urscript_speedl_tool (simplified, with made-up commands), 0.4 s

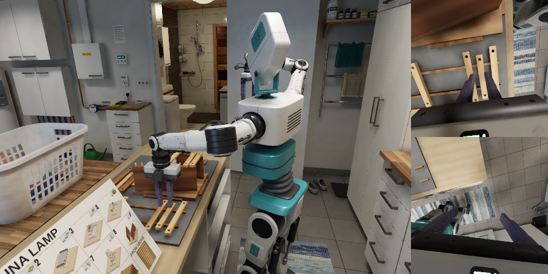R 262 325 1634, 0 100 0, 60 0 80, 128. L -176 577 884, 0 100 0, 97 0 -24, 30. Base. Camera 647, -1 33 94, 100 3 0

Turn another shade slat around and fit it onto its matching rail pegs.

right: speedl(in_tool([0.000, 0.000, 0.000, 0.00, 0.00, 0.00]), a=5)
right: rq_move(0)
left: speedl(in_tool([-0.040, 0.018, 0.026, 0.00, 0.00, 0.00]), a=5)
left: rq_move(195)
set_base([0.000, 0.000, 0.000])
